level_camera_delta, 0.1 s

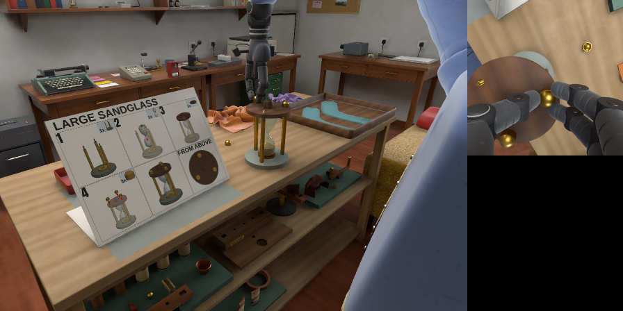R 77 272 1012, 0 100 0, -25 0 97, 11, tips 0 -18 176, 15 16 178, -15 15 178. Base. Camera 493, 0 44 90, 100 1 0

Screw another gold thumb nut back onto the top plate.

R501503500500500500489t500511496i500491496m500491496 B500500500
